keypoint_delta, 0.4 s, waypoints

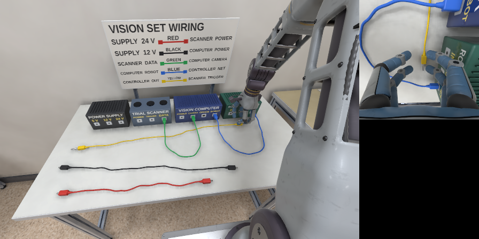R 296 487 529, -1 100 4, -17 -4 98, 30, tips 19 -23 146, 18 22 146, -18 22 146, -18 -22 146. Base. Head -7 43. Camera 1392, 0 68 73, 100 0 0

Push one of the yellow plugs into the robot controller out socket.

R498543516496498518507500473t500514496i500480493m500480493r500520493 B500500500 E500500
